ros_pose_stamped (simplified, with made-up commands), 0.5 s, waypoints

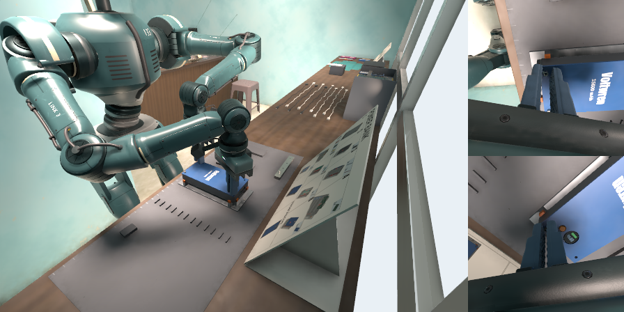R 518 -77 62, 0 0 -100, -88 48 0, 5. L 350 -9 61, 0 0 -100, 95 -31 0, 12. Base. Camera 754 -465 462, -43 72 -54, 85 52 2
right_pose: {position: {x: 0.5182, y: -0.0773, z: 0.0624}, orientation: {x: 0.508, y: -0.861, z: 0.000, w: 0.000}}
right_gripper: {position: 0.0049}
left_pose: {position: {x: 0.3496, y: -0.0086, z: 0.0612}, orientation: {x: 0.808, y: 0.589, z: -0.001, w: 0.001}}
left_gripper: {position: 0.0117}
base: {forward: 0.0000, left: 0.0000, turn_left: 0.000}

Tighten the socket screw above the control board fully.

right_pose: {position: {x: 0.5182, y: -0.0771, z: 0.0628}, orientation: {x: 0.664, y: -0.748, z: -0.001, w: 0.000}}
right_gripper: {position: 0.0199}
left_pose: {position: {x: 0.3495, y: -0.0087, z: 0.0614}, orientation: {x: 0.904, y: 0.427, z: -0.001, w: 0.001}}
left_gripper: {position: 0.0000}
base: {forward: 0.0001, left: 0.0000, turn_left: 0.000}
